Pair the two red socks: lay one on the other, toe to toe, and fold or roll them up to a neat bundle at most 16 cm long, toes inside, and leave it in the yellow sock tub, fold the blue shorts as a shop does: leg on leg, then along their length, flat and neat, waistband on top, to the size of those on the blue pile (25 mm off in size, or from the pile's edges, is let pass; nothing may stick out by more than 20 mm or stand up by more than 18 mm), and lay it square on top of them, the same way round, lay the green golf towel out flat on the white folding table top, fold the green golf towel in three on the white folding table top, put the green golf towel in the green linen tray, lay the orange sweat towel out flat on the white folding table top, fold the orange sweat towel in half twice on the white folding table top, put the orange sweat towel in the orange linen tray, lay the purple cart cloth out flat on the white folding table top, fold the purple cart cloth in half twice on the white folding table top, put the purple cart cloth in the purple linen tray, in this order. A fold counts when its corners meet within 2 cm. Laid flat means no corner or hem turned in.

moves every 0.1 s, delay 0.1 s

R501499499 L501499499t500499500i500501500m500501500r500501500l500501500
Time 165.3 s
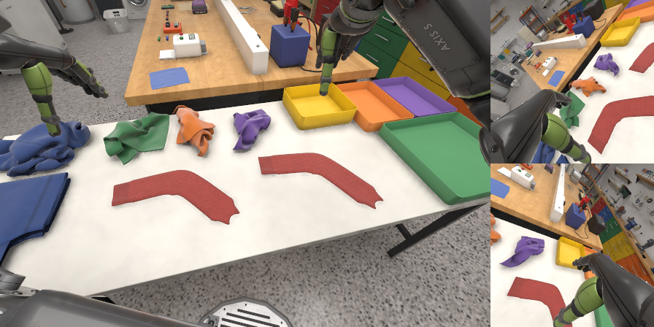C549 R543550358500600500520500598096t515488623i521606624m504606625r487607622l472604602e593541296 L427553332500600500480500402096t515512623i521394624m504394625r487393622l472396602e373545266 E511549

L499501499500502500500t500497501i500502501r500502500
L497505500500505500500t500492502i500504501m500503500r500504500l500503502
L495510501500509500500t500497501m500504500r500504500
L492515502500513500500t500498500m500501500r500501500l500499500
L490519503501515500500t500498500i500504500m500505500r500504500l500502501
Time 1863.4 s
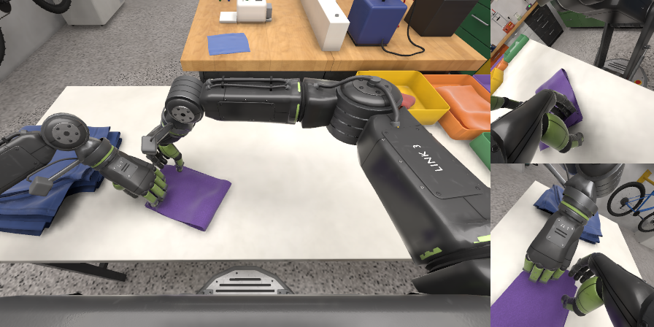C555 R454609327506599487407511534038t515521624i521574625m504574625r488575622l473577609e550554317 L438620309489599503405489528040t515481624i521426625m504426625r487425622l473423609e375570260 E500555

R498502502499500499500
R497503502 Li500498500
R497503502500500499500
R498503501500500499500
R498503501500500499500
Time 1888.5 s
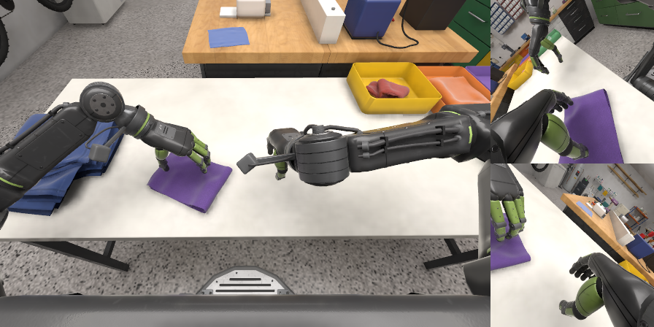C555 R521602324499599510487490599055t515512624i521582625m504582625r488582622l472584609e601553304 L464608326502600499400502501084t514503624i521404625m504403625r487403622l473404606e388579279 E500555

L500499513 B486500500
L502499514 B485501500
L501499515 B484501500
L500498515 B484500500
L500498514 B484500500
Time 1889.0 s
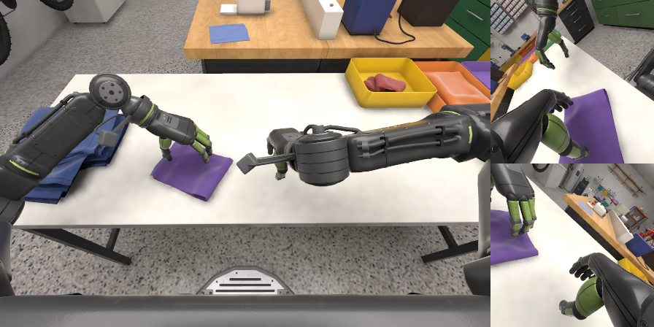C555 R521602324499599510487490599055t515512624i521582625m504582625r488582622l472584609e601553304 L464608334502600499400502501084t514503624i521404625m504403625r487403622l473404606e392580284 E500555

L502499515 B483500499
L501499516 B483501499
L501499516 B483501500
L500499516 B483500500
L500499516 B483500500
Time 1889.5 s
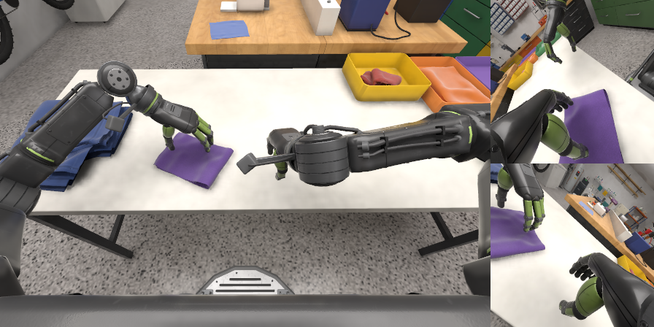C555 R521602324499599510487489599055t515512624i521582625m504582625r488582622l472584609e601553304 L464608343502600499400502501084t514503624i521404625m504403625r487403622l473404606e396579289 E500555

L501499517 B483501500
L501499516 B483501500
L500499516 B483500499
L500499516 B483500500
L502498516 B483500500
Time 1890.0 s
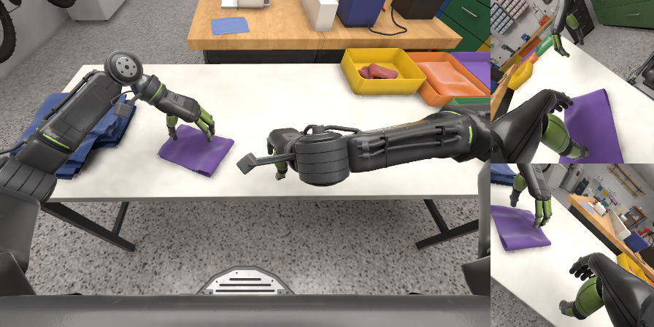C555 R521601324499599510487489599055t515512624i521582625m504582625r488582622l472584609e602553304 L464608352502600499400502501084t514503624i521404625m504403625r487403622l473404606e402578295 E500555

L501498515 B483501500
L501499515 B484501499
L500499515 B484500500
L500499515 B484500500
L501498515 B484501500
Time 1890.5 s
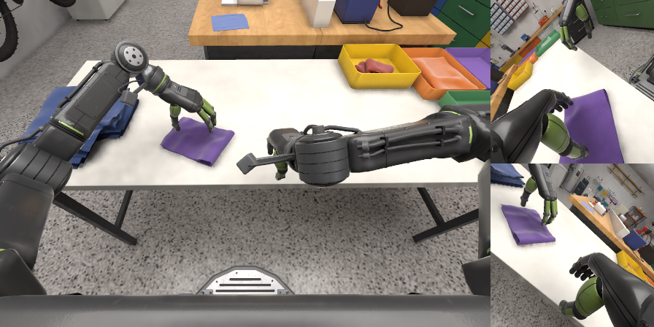C555 R521601324499599510487489599055t515512624i521582625m504582625r488582622l472584609e602553304 L465608361502600499400502501084t514503624i521404625m504403625r487403622l473404606e408576300 E500555

L501498514 B485501499
L500499513 B486500500
L500500513 B486500500
L501499512 B487500500
L501498511 B487500500
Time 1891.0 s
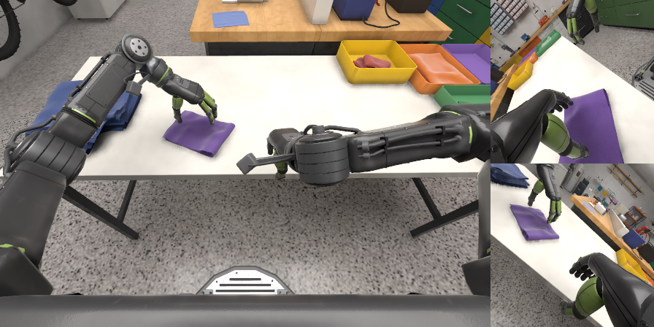C555 R521602324499599510487490599055t515512624i521582625m504582625r488582622l472584609e602553304 L464608370502600499400502501084t514503624i521404625m504403625r487403622l473404606e415573305 E500555

L500499511 B488501500
L500499510 B488501500
L500499510 B489500500
L500498509 B490500500
L501498508 B491500499
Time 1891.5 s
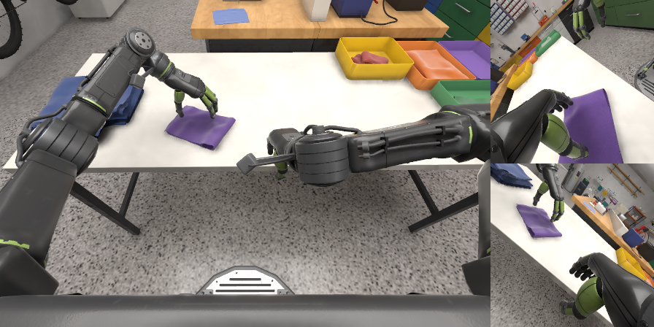C555 R521601324499599510487489599055t515512624i521582625m504582625r488582622l472584609e602553304 L465608376502600499400502501084t514503624i521404625m504403625r487403622l473404606e421569309 E500555

L501499507 B492500499
L500499506 B493500500
L500499506 B493501500
L499499505 B494501500
L500499503 B495500500
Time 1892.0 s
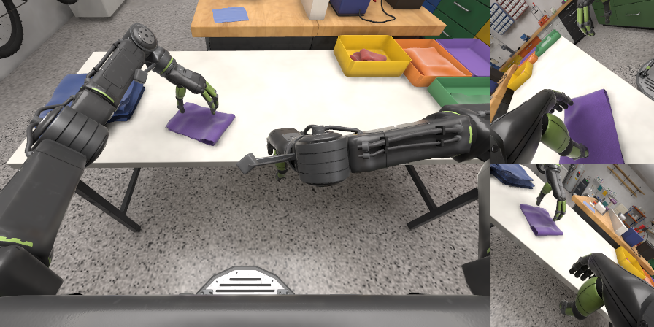C555 R521602324498599510487490599055t515512624i521582625m504582625r488582622l472584609e601553303 L464608381502600499400502501084t514503624i521404625m504403625r487403622l473404606e427566312 E500555

L500499503 B496500500
L501498502 B496500500
L501498501
B499500500
L500499500
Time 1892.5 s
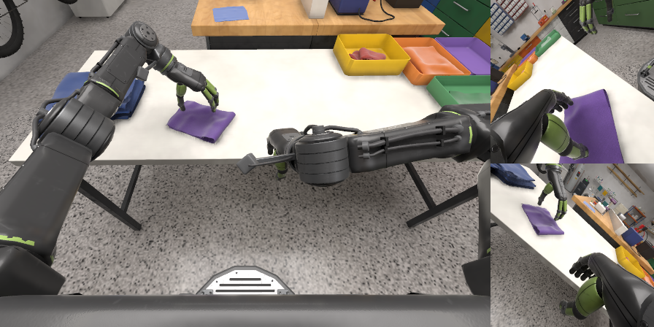C555 R521601324499599510487489599055t515512624i521582625m504582625r488582622l472584609e601553304 L465608383502600499400502501084t514503624i521404625m504403625r487403622l473404606e430563313 E500555

hold
hold
hold
hold
R495505498501500500500r500501500 L500500498
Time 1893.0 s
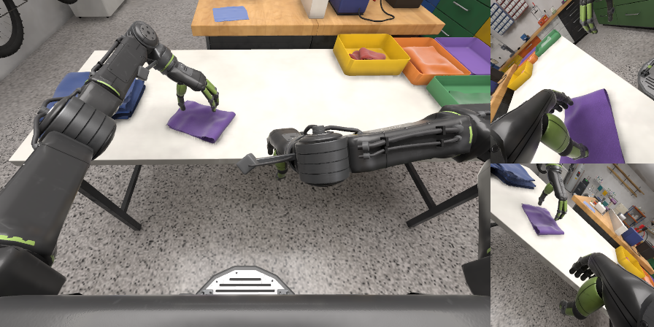C555 R521602324498599510487490599055t515512624i521582625m504582625r488582622l472584609e601553303 L465608383502600499400502501084t514503624i521404625m504403625r487403622l473404606e431563313 E500555

R490511497503501500500t500499500i500501500m500501500r500502500l500501500
R485517496504501500500 L500502498
R482520496505501501500t500498500i500502500m500502500r500502500l500502500 L500503498
R481521495507501501500 L500503498
R481521495508502501500t500497500i500503500m500503500r500502500l500502500 L500503498
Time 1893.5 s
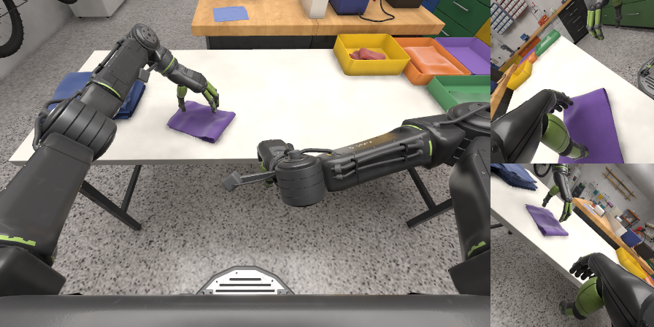C555 R514610323498599517488483598058t515510624i521583625m504583625r488584622l472586609e594559307 L465610383502600499400502501084t514503624i521404625m504403625r487403622l473404606e431564313 E500555

R483520496509502501500r500502500l500502500e473519507 L500503498501499500500
R485518497510502501500t500496500i500504500m500504500r500504500l501501500 L500503498
R485517497511502501500 L500503498500500500500
R486516497512502501500t500496500i500504500m500504500r500504500l500504499 L500503498
R488514498513502501500i500503500 L501502498
